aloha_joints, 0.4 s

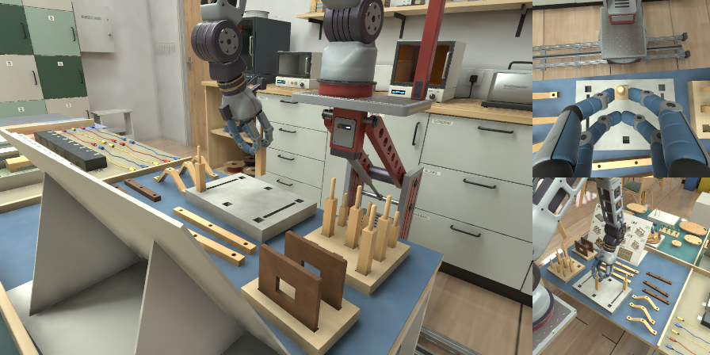R joints 6 44 122 -2 40 -92, 562 -41 156, -43 2 -90, 3 100 1, 13, tips 18 -13 147, 18 15 146, -18 6 144, -18 -6 144. Torso joints 520. Base. Camera 1093 470 356, -70 -62 -36, -67 74 3
[0.099, 0.769, 2.125, -0.040, 0.696, -1.606, 0.10, 0.018, -0.013, 0.147, 0.018, 0.015, 0.146, -0.018, 0.006, 0.144, -0.018, -0.006, 0.144, 0.520, 0.000, 0.000, 0.000]

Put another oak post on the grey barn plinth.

[0.274, 0.791, 2.137, -0.175, 0.659, -1.656, 0.00, 0.018, -0.004, 0.143, 0.018, 0.001, 0.140, -0.018, 0.000, 0.141, -0.018, 0.000, 0.141, 0.520, 0.000, 0.000, 0.000]
